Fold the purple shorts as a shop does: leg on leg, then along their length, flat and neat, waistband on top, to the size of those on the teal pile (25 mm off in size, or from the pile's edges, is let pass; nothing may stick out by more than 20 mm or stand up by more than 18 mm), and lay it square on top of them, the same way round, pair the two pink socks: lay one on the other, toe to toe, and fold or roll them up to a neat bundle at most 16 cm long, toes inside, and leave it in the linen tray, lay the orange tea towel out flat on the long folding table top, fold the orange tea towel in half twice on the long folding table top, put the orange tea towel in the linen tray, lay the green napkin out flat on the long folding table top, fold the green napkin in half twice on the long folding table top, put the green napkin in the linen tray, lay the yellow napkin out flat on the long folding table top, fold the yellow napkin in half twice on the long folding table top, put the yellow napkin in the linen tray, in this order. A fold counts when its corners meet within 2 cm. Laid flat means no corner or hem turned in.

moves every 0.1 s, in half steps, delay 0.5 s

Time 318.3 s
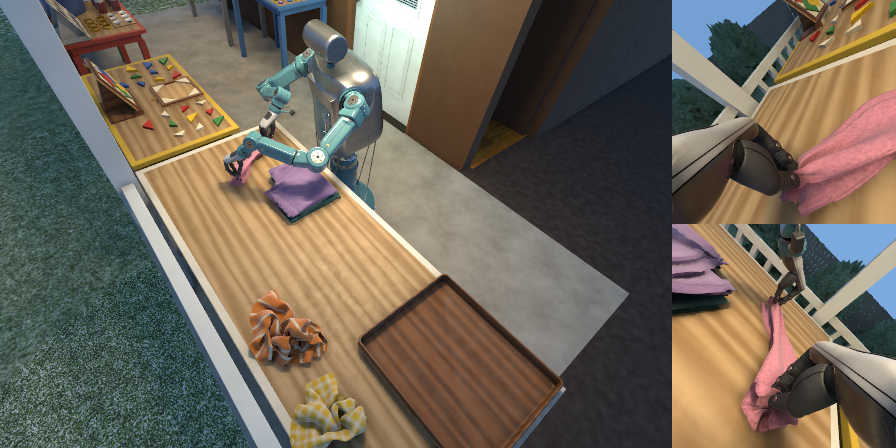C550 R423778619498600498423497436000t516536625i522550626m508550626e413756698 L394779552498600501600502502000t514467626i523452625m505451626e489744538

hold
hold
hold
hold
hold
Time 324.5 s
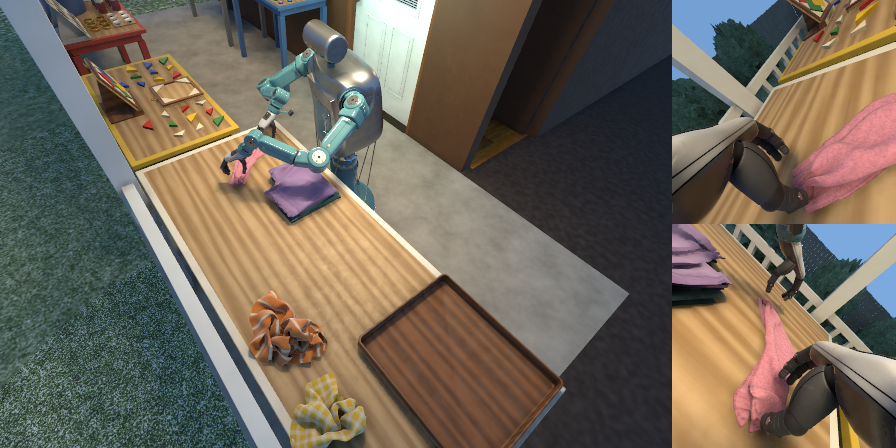C550 R421778621498600498423497436055t515512624i521582625m504582625e413755701 L394772551495600500600505503054t515488625i521419625m504419625e490742536

R498492496 L538476426500500510500
L534486438501500508500
R498500499 L527492455500498507500
L514498478
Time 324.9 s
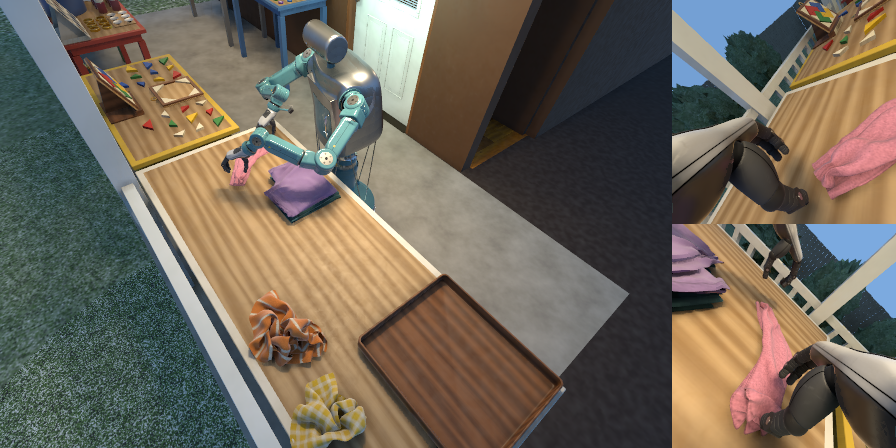C550 R421775621498600498423497436055t515512624i521582625m504582625e412754700 L399763542487599500599513503054t515488625i521419625m504419625e499739530

hold
hold
hold
hold
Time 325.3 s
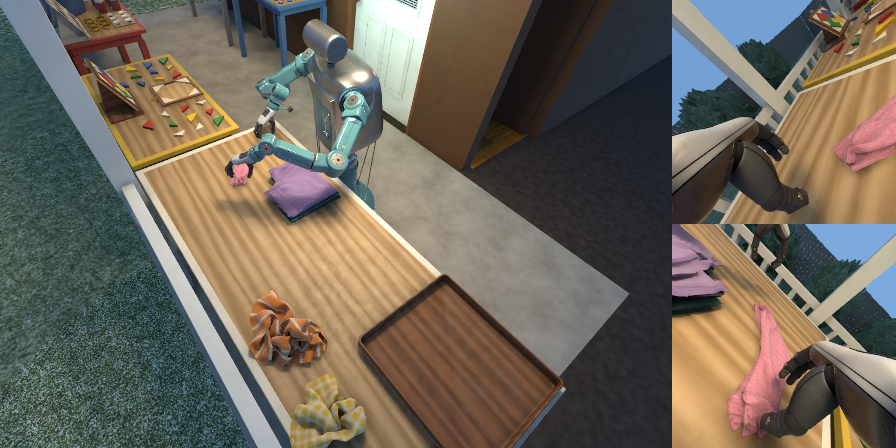C550 R421773621498600498423497436055t515512624i521582625m504582625e412754699 L406759528481598500598519504054t515488625i521419625m504419625e509738525

hold
L500502500
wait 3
R500512500500498500500
R500526497
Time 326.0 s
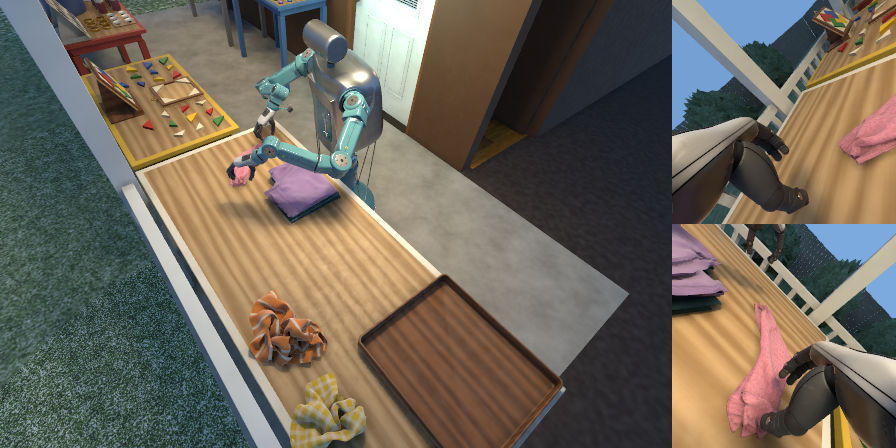C550 R420774621498600498423497436055t515512624i521582625m504582625e412754699 L408759526480598499598520504054t515488625i521419625m504419625e510738525

R497534498501498498500
R497532498501496498500
R498532499
R498530499500498500500
